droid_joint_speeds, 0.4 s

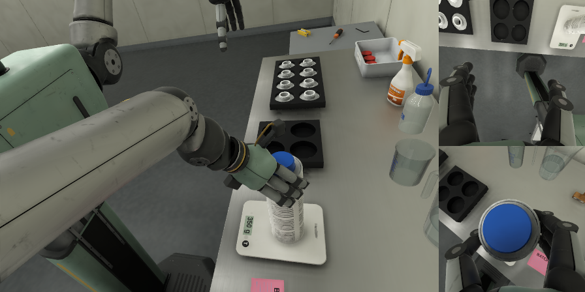R joints 113 23 -110 116 -49 -17 -128, 556 47 228, 48 38 -79, 63 -77 1, 77, tips 0 -50 145, 23 39 147, 0 45 147, -23 42 147. L joints -1 142 16 112 -75 52 -142, 408 384 425, 0 0 -100, 0 -100 0, 126, tips 0 76 145, 23 -74 147, 0 -74 147, -23 -74 147. Torso joints 830. Camera 590 -323 654, -30 71 -64, 95 22 -20

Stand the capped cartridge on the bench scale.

[0.01, 0.00, 0.01, 0.01, -0.01, 0.01, 0.01, 0.35, 0.000, -0.011, 0.000, 0.000, 0.013, 0.001, 0.000, 0.011, -0.001, 0.000, 0.011, -0.001, 0.00, 0.00, 0.00, 0.00, 0.00, 0.00, 0.00, 0.00, 0.000, 0.000, 0.000, 0.000, 0.000, 0.000, 0.000, 0.000, 0.000, 0.000, 0.000, 0.000, 0.000]
